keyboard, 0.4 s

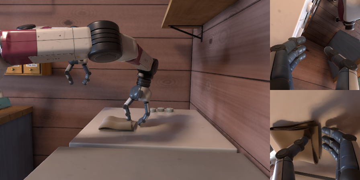R 3 233 906, -22 98 2, 97 22 -11, 32, tips 0 -26 145, 23 24 146, 0 24 147, -23 25 147. L -285 91 1083, 0 100 0, -93 0 -36, 45, tips 0 32 145, 23 -30 147, 0 -30 147, -23 -30 147. Camera 262, 0 12 99, 100 -2 0

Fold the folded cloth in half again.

R> a1 j1 x7 thumb 0 5 0 index 0 -5 -1 middle 0 -6 0 ring 0 -6 0
